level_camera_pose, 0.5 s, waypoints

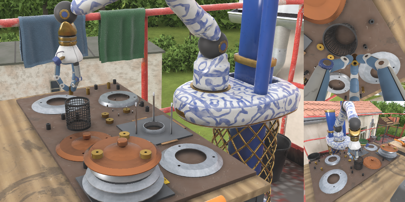R -278 418 1213, -1 100 0, -75 0 67, 9, tips 0 -12 146, 11 6 146, -11 6 146. Base. Camera 1361, 0 36 93, 100 0 0
R430604553499600500425500567009t500500500i500500500m500500500 B500500500

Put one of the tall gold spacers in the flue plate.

R479598551501600499417501555000t500512494i485491491m516492491
